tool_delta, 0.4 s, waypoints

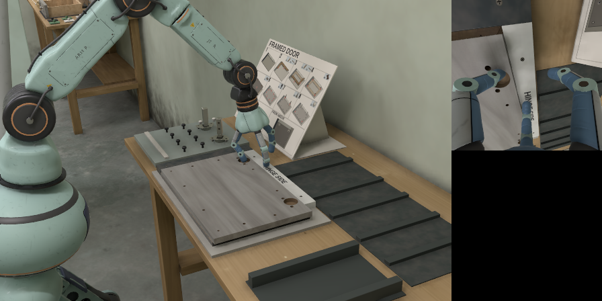R 62 668 1427, 19 98 0, 95 -18 -24, 80, tips 0 -48 147, 41 24 147, -42 24 147. Base. Camera 699, -2 41 91, 100 5 0

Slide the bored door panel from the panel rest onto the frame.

R502499504500500501499t500501500i500500500m500500500 B500500500
